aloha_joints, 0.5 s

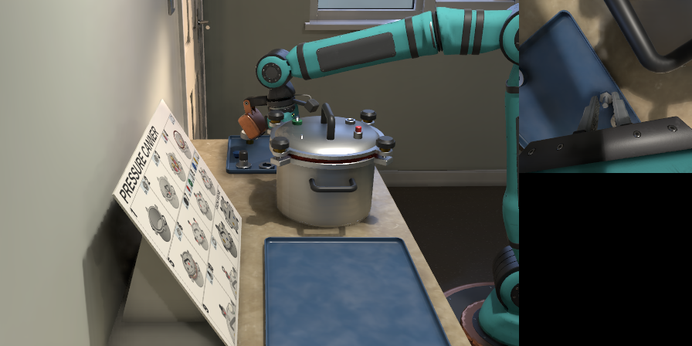R joints 21 5 102 1 83 4, 619 -211 896, -16 7 -98, 42 91 0, 24. Camera 820 1115 1439, -9 -91 -40, -100 9 0
[0.366, 0.081, 1.774, 0.012, 1.457, 0.065, 0.21]

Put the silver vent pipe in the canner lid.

[0.366, 0.077, 1.750, 0.012, 1.486, 0.066, 0.00]
